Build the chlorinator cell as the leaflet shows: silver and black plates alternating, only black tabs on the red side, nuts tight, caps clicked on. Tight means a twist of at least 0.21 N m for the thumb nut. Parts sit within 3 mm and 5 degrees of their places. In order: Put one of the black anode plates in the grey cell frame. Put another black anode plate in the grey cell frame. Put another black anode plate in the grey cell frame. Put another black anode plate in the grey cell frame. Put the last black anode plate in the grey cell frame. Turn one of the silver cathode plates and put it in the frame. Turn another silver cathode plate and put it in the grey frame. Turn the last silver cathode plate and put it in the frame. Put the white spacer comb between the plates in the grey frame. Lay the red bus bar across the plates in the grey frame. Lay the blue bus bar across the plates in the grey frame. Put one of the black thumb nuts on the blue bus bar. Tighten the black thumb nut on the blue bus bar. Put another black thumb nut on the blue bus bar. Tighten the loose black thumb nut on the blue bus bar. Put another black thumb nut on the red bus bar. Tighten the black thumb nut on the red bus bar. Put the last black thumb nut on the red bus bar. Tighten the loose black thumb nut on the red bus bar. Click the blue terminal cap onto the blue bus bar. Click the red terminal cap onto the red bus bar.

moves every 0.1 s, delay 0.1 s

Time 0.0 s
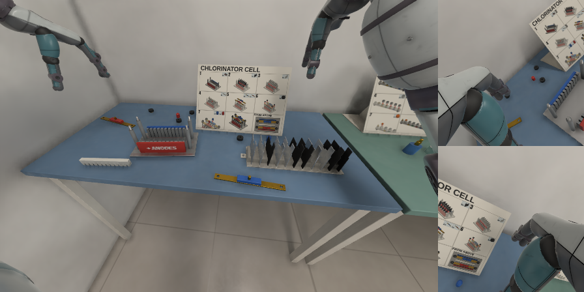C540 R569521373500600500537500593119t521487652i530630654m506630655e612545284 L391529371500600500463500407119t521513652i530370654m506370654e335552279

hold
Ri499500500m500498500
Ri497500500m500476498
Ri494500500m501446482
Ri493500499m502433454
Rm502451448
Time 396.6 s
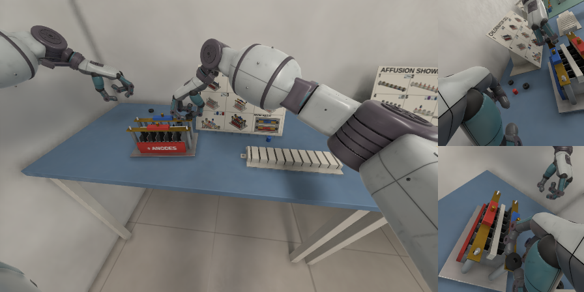C540 R468572382500600500402500520003t509541633i540574635m509555593e574538304 L390561408513599506409514461018t525468634i525415635m509445592e339518288

Rt509501499i494499498
Rt510501498i493499498
Rt510502498i493498498
Rt509503498i494497498
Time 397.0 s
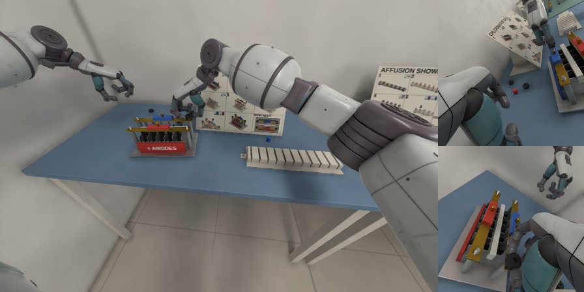C540 R468572382500600500402500520009t515537634i533578635m509555593e574538304 L390561408513599506409514461018t525468634i525415635m509445592e339518288

Rt508503498i496496498
Rt504498500i498501500
Rt502497500i499504500
Rt501497500i501505500
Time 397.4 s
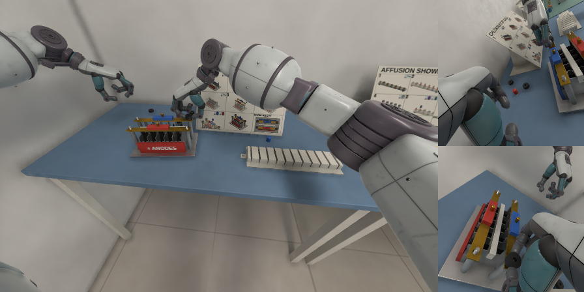C540 R468572382500600500402500520012t523535634i526581635m509555593e574538304 L390561408513599506409514461018t525468634i525415635m509445592e339518288

Rt496498500i504503500
Rt489500500i510499500
Rt485503500i514495500
Rt486505500i512493500
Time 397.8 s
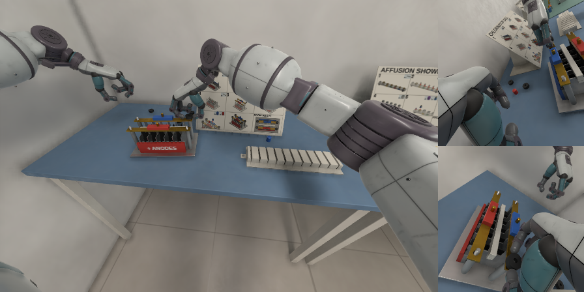C540 R468572382500600500402500520017t519532634i531585635m509555593e574538304 L390561408513599506409514461018t525468634i525415635m509445592e339518288

Rt493506499i506493499
Rt500507499i500493499
Rt505508498i496492498
R500501500t506506500i496494499
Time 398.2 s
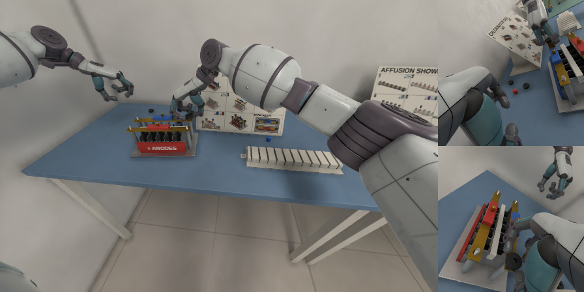C540 R468572382500600500402500520007t507539633i542576635m509555593e574538304 L390561408513599506409514461018t525468634i525415635m509445592e339518288

Rt505504500i496497499
Rt506502499i496498499
Rt507501499i495498499
Rt508501498i494499498
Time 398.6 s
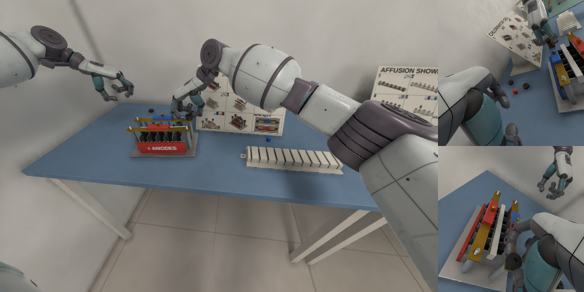C540 R468572382500600500402500520004t510541633i539575635m509555593e574538304 L390561408513599506409514461018t525468634i525415635m509445592e339518288

Rt509501498i493499498
Rt509502498i493499498
Rt509503498i494498498
Rt508503498i495496498
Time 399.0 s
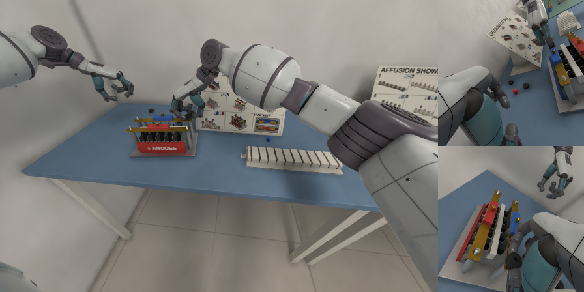C540 R468572382500600500402500520009t517537633i532579635m509555593e574538304 L390561408513599506409514461018t525468634i525415635m509445592e339518288

Rt505498500i497501500
Rt503497500i499503500
Rt501496500i500505500
Rt498497500i503504500
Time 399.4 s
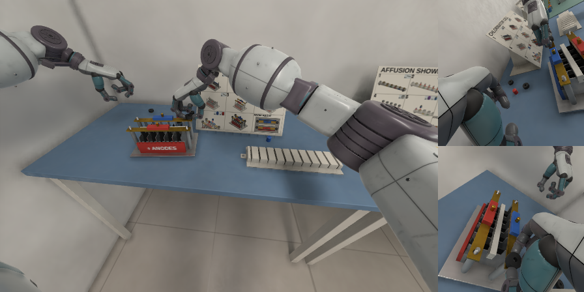C540 R468572382500600500402500520013t524535633i526581635m509555593e574538304 L390561408513599506409514461018t525468634i525415635m509445592e339518288

Rt492499500i508501500
Rt486502500i513496500
Rt485505500i514493500
Rt490506500i508493500
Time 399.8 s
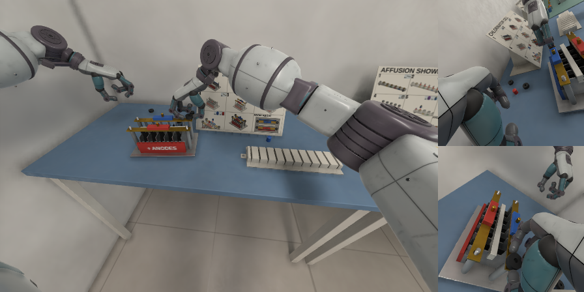C540 R468572382500600500402500520017t516533633i535584635m509555593e574538304 L390561408513599506409514461018t525468634i525415635m509445592e340518288

Rt498507500i502493500
Rt503508499i496493499
Rt505508498i495493498
Rt505504499
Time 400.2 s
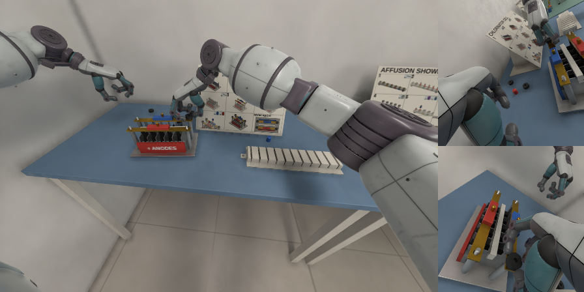C540 R468572382500600500402500520004t508540633i541575635m509555593e574538304 L390561408513599506409514461018t525468634i525415635m509445592e339518288

Rt505502499i497497499
Rt506501499i496498499
Rt508501499i495499499
Rt509501499i494499498
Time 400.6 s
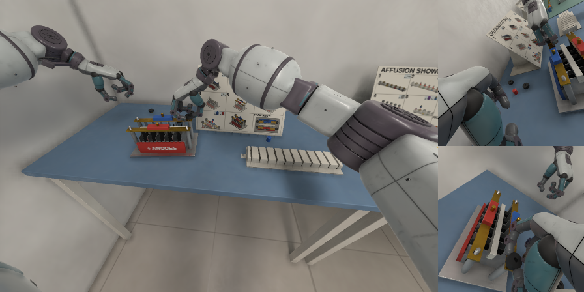C540 R468572382500600500402500520004t511540633i539575635m509555593e574538304 L390561408513599506409514461018t525468634i525415635m509445592e339518288

Rt510502498i493499498
Rt510502498i493498498
Rt509503498i494497498
Ri496496498
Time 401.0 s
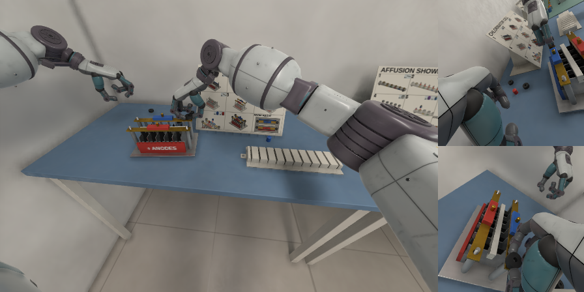C540 R468572382500600500402500520010t519537634i531579635m509555593e574538304 L390561408513599506409514461018t525468634i525415635m509445592e339518288

Rt503498500i498502500
Rt502496499i500505500
Rt500497499
Rt495498500i506502500
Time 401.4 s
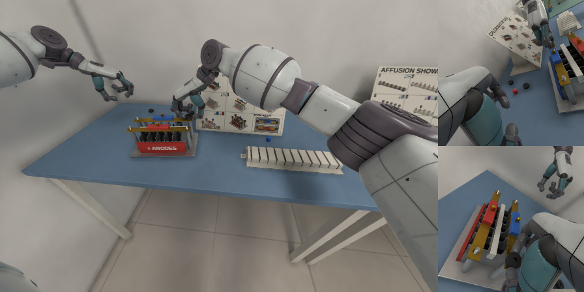C540 R468572382500600500402500520014t524534634i527582635m509555593e574538304 L390561408513599506409514461018t525468634i525415635m509445592e339518288

Rt488501500i511498500
Rt484504500i514494500
Rt487506500i510493500
Rt494506500i504494499
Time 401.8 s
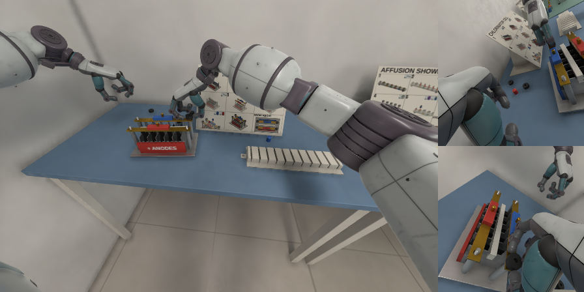C540 R468572382500600500402500520015t513533633i538582635m509555593e574538304 L390561408513599506409514461018t525468634i525415635m509445592e339518288

Rt502507500i499493499
Rt505508499i496493498
Rt506505499
Rt505503499i496497499
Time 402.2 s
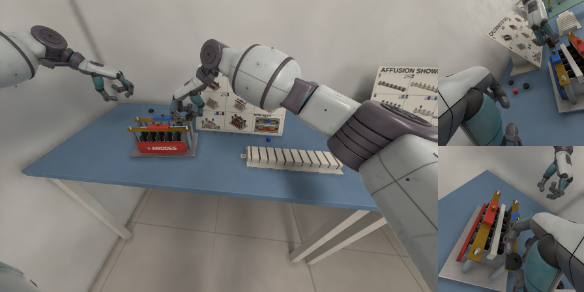C540 R468572382500600500402500520004t508541633i541574635m509555593e574538304 L390561408513599506409514461018t525468634i525415635m509445592e339518288

Rt506502499i496498499
Rt507502499i495498499
Rt509501498i494499498
Rt510502498i493499498
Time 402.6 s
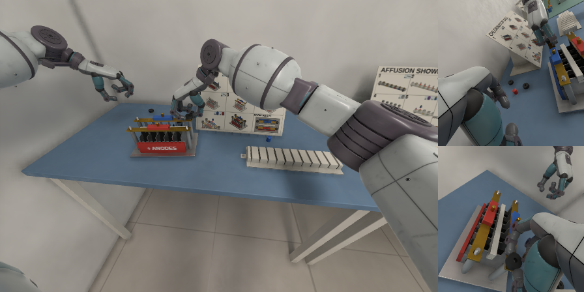C540 R468572382500600500402500520006t511539634i538576635m509555593e574538304 L390561408513599506409514461018t525468634i525415635m509445592e339518288

Rt510502498i493498498
Rt509503498i494497498
Rt508503498i496496498
Rt504498500i497501500
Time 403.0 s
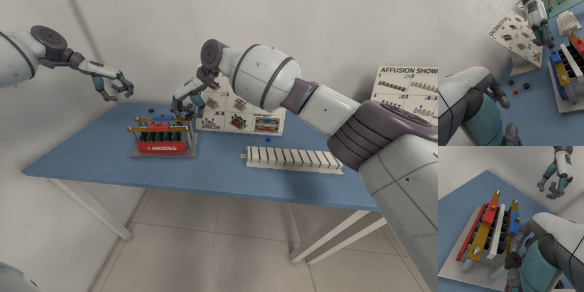C540 R468572382500600500402500520011t520536634i529580635m509555593e574538304 L390561408513599506409514461018t525468634i525415635m509445592e339518288

Rt502497499i499503500
Rt501497499i500505500
Rt497498500i503503500
Rt491500500i509500500
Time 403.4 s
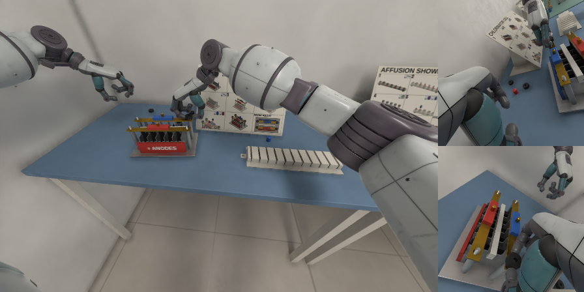C540 R468572382500600500402500520016t524533633i527583635m509555593e574538304 L390561408513599506409514461018t525468634i525415635m509445592e339518288

Rt485503500i514496500
Rt485505500i513494500
Rt492506500i507493500
Rt499507500i500493499
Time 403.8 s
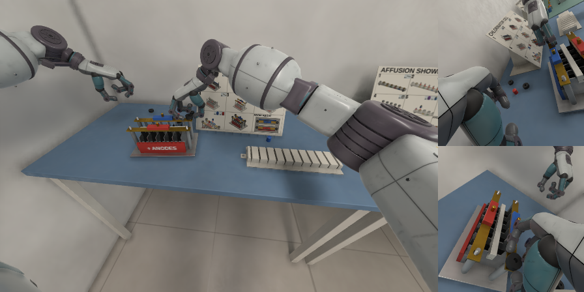C540 R468572382500600500402500520013t510535633i540581635m509555593e574538304 L390561408513599506409514461018t525468634i525415635m509445592e339518288

Rt504508499i496492498
Rt505507499i496493498
Rt505504499i497496499
Rt506502499i497498499
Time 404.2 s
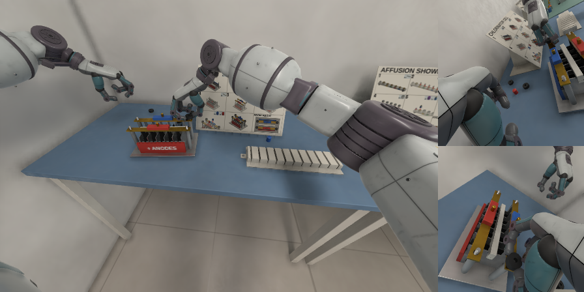C540 R468572382500600500402500520002t509542633i540574634m509555593e574538304 L390561408513599506409514461018t525468634i525415635m509445592e339518288

Rt507501499i495498499
Rt508501498i494499498
Rt509501498i493499498
Rt509502498i493499498
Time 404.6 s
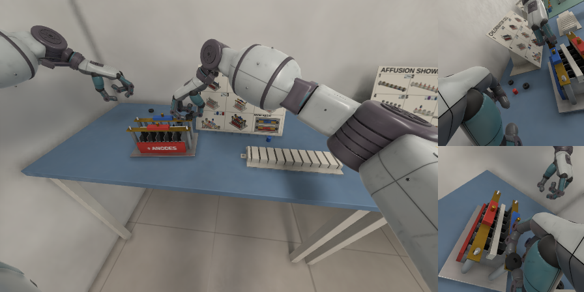C540 R468572382500600500402500520006t513539633i537576635m509555593e574538304 L390561408513599506409514461018t525468634i525415635m509445592e340518288

Rt510502498i494498498
Rt508503498i495497498
Rt507503498
Rt503497500i498502500
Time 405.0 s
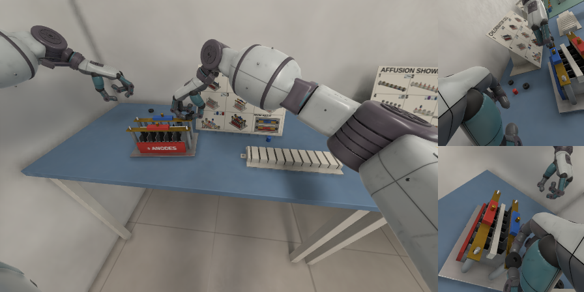C540 R468572382500600500402500520011t522537633i528580635m509555593e574538304 L390561408513599506409514461018t525468634i525415635m509445592e339518288

Rt501496500i499505500
Rt499496500i502505500
Rt493499500i507502500
Rt487501500i513497500
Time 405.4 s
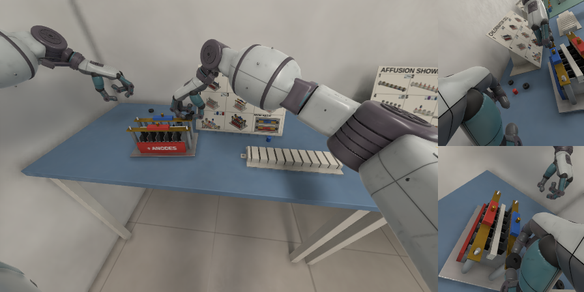C540 R468572382500600500402500520017t524532633i527584635m509555593e574538304 L390561408513599506409514461018t525468634i525415635m509445592e339518288

Rt484505500i514494500
Rt489506500i509493500
Rt496507500i503494500
Rt503507499i498493499
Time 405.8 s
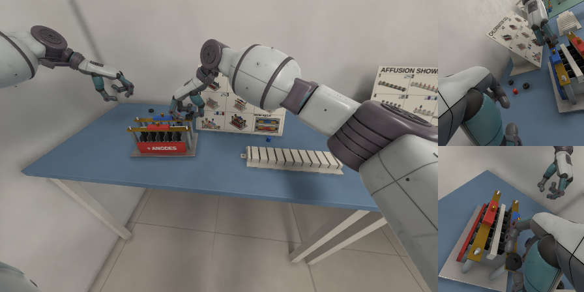C540 R468572382500600500402500520011t508536633i542579635m509555593e574538304 L390561408513599506409514461018t525468634i525415635m509445592e339518288

Rt505508498i495493498
Rt505505499
Rt505503499
Rt506501499i496498499
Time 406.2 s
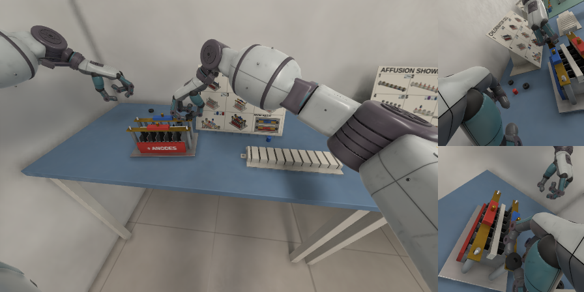C540 R468572382500600500402500520003t509542633i540574634m509555593e574538304 L390561408513599506409514461018t525468634i525415635m509445592e339518288

Rt508501499i495499499
Rt509501499i494499499
Rt509502498i493499498
Rt509502498i493498498
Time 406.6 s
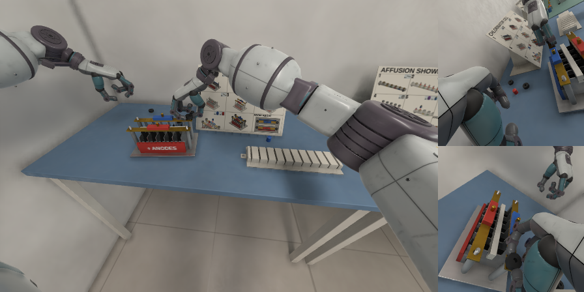C540 R468572382500600500402500520008t514538634i536577635m509555593e574538304 L390561408513599506409514461018t525468634i525415635m509445592e340518288

Rt509503498i494497498
Rt508503498i496496498
Rt504498500i497501500
Rt502497499i499504500
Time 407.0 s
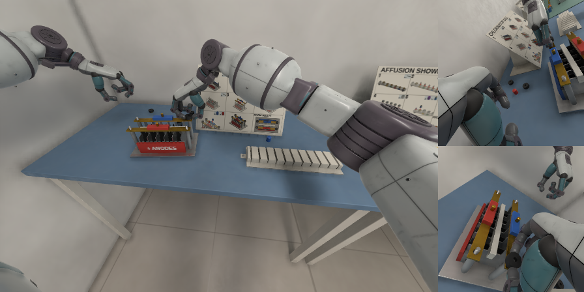C540 R468572382500600500402500520011t522536634i527580635m509555593e574538304 L390561408513599506409514461018t525468634i525415635m509445592e339518288

Rt501497499i501505500
Rt496498500i505503500
Rt489500500i510499500
Rt485503500i514495500
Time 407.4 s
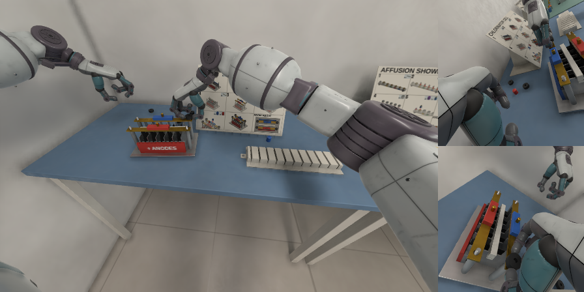C540 R468572382500600500402500520017t523532633i528585635m509555593e574538304 L390561408513599506409514461018t525468634i525415635m509445592e339518288

Rt486505500i512494500
Rt493506500i506494500
Rt500507500i499493499
Rt505508499i496492498
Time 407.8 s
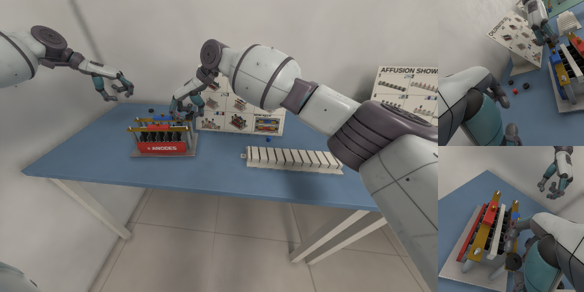C540 R468572382500600500402500520010t506537633i543579635m509555593e574538304 L390561408513599506409514461018t525468634i525415635m509445592e339518288

Rt506506499i496494498
Rt505504499
Rt506502499i496497499
Rt507502499i495498499
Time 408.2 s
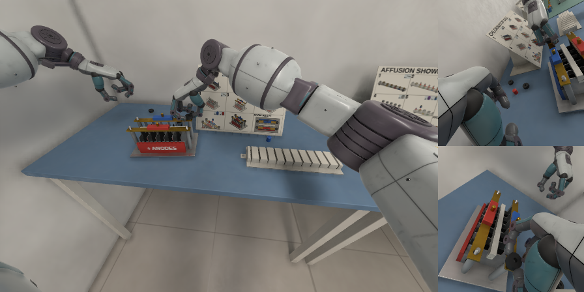C540 R468572382500600500402500520004t510541633i540574635m509555593e574538304 L390561408513599506409514461018t525468634i525415635m509445592e339518288

Rt508501498i493499498
Rt510502498i493499498
Rt510502498i493498498
Rt510503498i494497498
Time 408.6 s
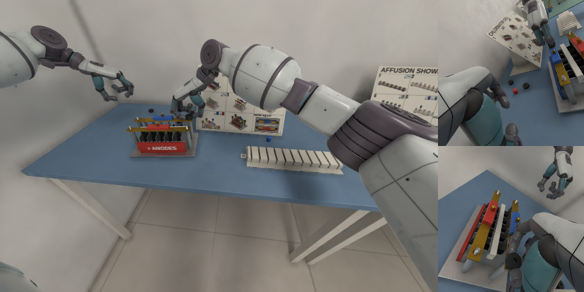C540 R468572382500600500402500520009t516537633i533579635m509555593e574538304 L390561408513599506409514461018t525468634i525415635m509445592e339518288

Rt508503498i495496498
Rt504498500i496501500
Rt502497500i498503500
Rt501496499i500505500
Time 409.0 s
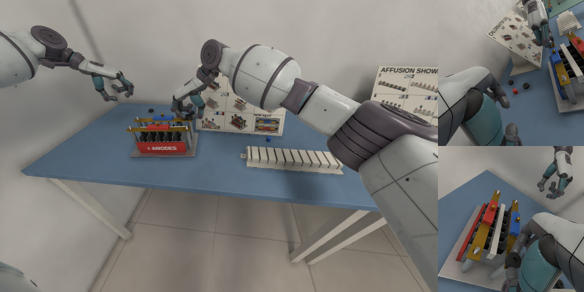C540 R468572382500600500402500520013t523535634i526581635m509555593e574538304 L390561408513599506409514461018t525468634i525415635m509445592e339518288

Rt498498499i503504500
Rt492500500i508501500
Rt486502500i513496500
Rt485505500i514493500
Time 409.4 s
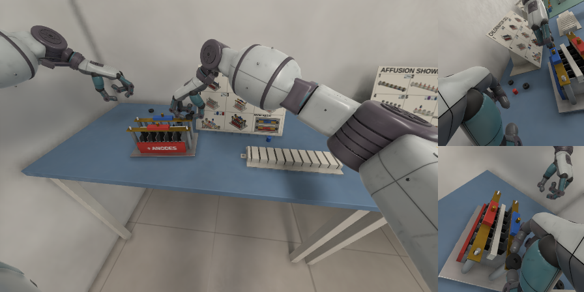C540 R468572382500600500402500520017t519533633i532585635m509555593e574538304 L390561408513599506409514461018t525468634i525415635m509445592e339518288

Rt490506500i508493500
Rt498507500i502493499
Rt504508499i497493498
Rt506507499i496493498
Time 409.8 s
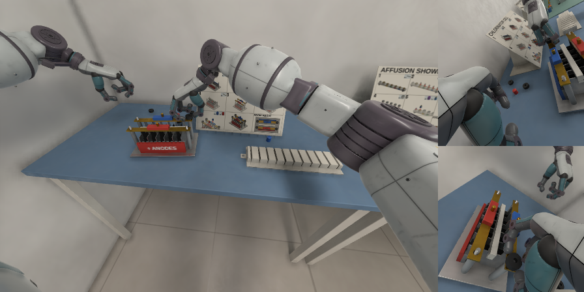C540 R468572382500600500402500520006t507539633i542576635m509555593e574538304 L390561408513599506409514461018t525468634i525415635m509445592e339518288

Rt505504499i496496499
Rt505502499
Rt506501499i495498499
Rt507501499i494499498
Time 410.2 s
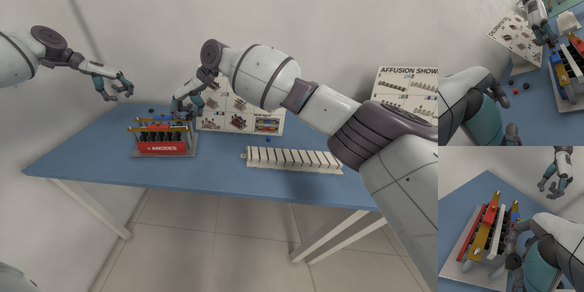C540 R468572382500600500402500520004t510541633i539574635m509555593e574538304 L390561408513599506409514461018t525468634i525415635m509445592e339518288

Rt509501498i494499498
Rt510502498i494499498
Rt510503498i494498498
Rt508503498i494497498
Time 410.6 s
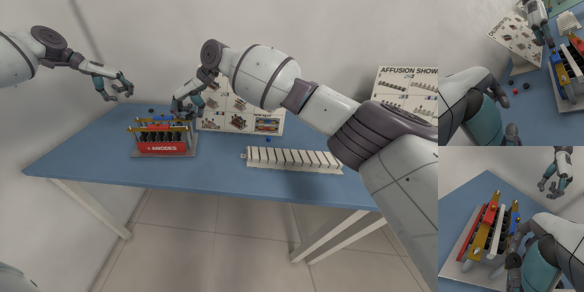C540 R468572382500600500402500520009t518537633i532579635m509555593e574538304 L390561408513599506409514461018t525468634i525415635m509445592e339518288

Rt507503498
Rt503498500i498502500
Rt502496499i500505500
Rt500496499
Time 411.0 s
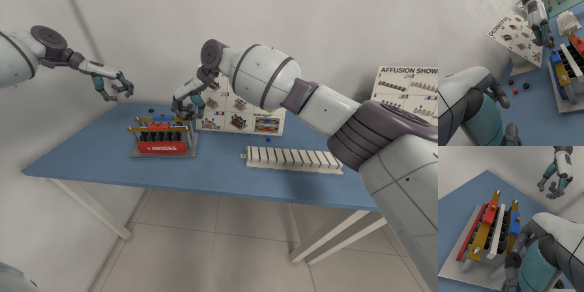C540 R468572382500600500402500520013t524535633i527581635m509555593e574538304 L390561408513599506409514461018t525468634i525415635m509445592e339518288

Rt494498500i505503500
Rt488501500i511498500
Rt484504500i514494500
Rt488506500i511493500
